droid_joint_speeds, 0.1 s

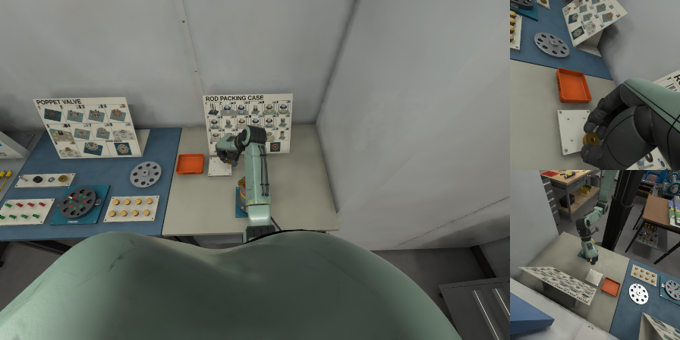R joints -38 20 85 27 -79 -47, 477 442 152, 1 1 -100, 7 100 1, 17, tips 20 36 148, 31 71 150, 7 73 149, -14 51 67. Torso joints 830. Base. Head 34 58. Camera 87 39 945, 44 30 -85, 56 -83 0

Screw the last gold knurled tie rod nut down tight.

[0.32, -0.20, 0.68, 0.20, -0.70, -0.26, 0.98, 0.000, 0.000, 0.000, 0.000, 0.000, 0.000, 0.000, 0.000, 0.000, 0.000, 0.000, 0.000, 0.000, 0.000, 0.000, 0.00, 0.00, 0.00]
